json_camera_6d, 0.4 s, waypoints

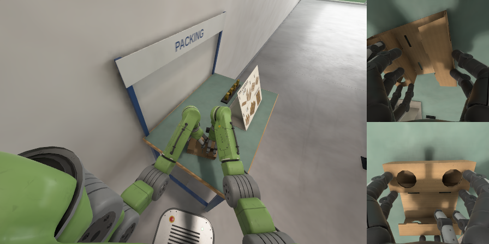R 176 129 787, 2 64 76, -27 74 -62, 112, tips 18 -64 147, 18 64 147, -18 63 147, -18 -63 147. L 79 112 780, 18 56 81, -81 -38 44, 79, tips 18 45 146, 18 -50 147, -18 -50 147, -18 48 146. Base. Head 14 50. Camera 744, 0 -64 -77
{"right": {"position": [0.176, 0.129, 0.787], "rotation": [0.963, 0.193, -0.186, -0.267, 0.740, -0.617], "gripper": 0.112, "thumb": [0.018, -0.064, 0.147], "index": [0.018, 0.064, 0.147], "middle": [-0.018, 0.063, 0.147], "ring": [-0.018, -0.063, 0.147]}, "left": {"position": [0.079, 0.112, 0.780], "rotation": [-0.553, 0.738, -0.387, -0.813, -0.377, 0.443], "gripper": 0.079, "thumb": [0.018, 0.045, 0.146], "index": [0.018, -0.050, 0.147], "middle": [-0.018, -0.050, 0.147], "ring": [-0.018, 0.048, 0.146]}, "base": [0.000, 0.000, 0.000], "head": [0.247, 0.878]}

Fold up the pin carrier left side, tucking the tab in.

{"right": {"position": [0.178, 0.140, 0.797], "rotation": [0.962, 0.184, -0.203, -0.271, 0.739, -0.617], "gripper": 0.111, "thumb": [0.018, -0.064, 0.147], "index": [0.018, 0.064, 0.147], "middle": [-0.018, 0.037, 0.150], "ring": [-0.018, -0.048, 0.150]}, "left": {"position": [0.090, 0.116, 0.780], "rotation": [-0.584, 0.684, -0.438, -0.794, -0.369, 0.483], "gripper": 0.082, "thumb": [0.018, 0.049, 0.147], "index": [0.018, -0.050, 0.147], "middle": [-0.018, -0.050, 0.147], "ring": [-0.018, 0.046, 0.148]}, "base": [0.000, 0.000, 0.000], "head": [0.247, 0.877]}
